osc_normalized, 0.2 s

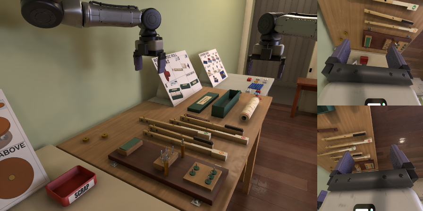R 517 24 271, 0 0 -100, 0 -100 0, 94. L 294 396 291, 0 0 -100, 0 -100 0, 94. Camera -351 -65 455, 78 51 -37, 54 -84 -1

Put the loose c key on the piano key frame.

[0.000, 0.000, 0.000, 0.000, 0.000, 0.000, -1.00, 0.000, 0.000, -0.075, 0.000, 0.000, 0.000, -1.00]
